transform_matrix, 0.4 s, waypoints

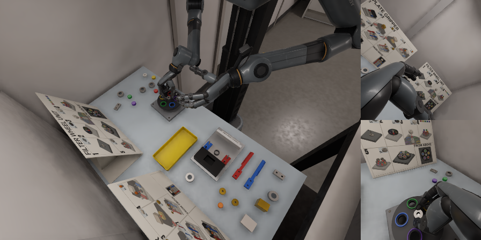R 438 -25 952, 24 45 -86, 75 -65 -13, 7, tips 15 28 123, 24 58 124, 6 45 64, -14 43 57. L 471 180 1230, 44 -89 -9, -84 -45 29, 96, tips 17 13 122, 29 -106 123, 6 -107 125, -18 -107 121. Camera 718 485 1643, -29 -44 -85, -77 64 -6
right matrix: 0.615 0.751 0.239 0.438 0.613 -0.647 0.454 -0.025 0.496 -0.132 -0.858 0.952; gripper: 0.007; thumb: 0.015 0.028 0.123; index: 0.024 0.058 0.124; middle: 0.006 0.045 0.064; ring: -0.014 0.043 0.057
left matrix: 0.302 -0.844 0.442 0.471 0.051 -0.449 -0.892 0.180 0.952 0.292 -0.093 1.230; gripper: 0.096; thumb: 0.017 0.013 0.122; index: 0.029 -0.106 0.123; middle: 0.006 -0.107 0.125; ring: -0.018 -0.107 0.121

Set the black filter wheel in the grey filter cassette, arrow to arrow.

right matrix: 0.615 0.751 0.240 0.438 0.613 -0.647 0.454 -0.025 0.496 -0.132 -0.858 0.943; gripper: 0.000; thumb: 0.020 0.046 0.118; index: 0.023 0.041 0.117; ring: -0.013 0.043 0.057
left matrix: 0.302 -0.844 0.443 0.471 0.051 -0.449 -0.892 0.180 0.952 0.292 -0.093 1.230
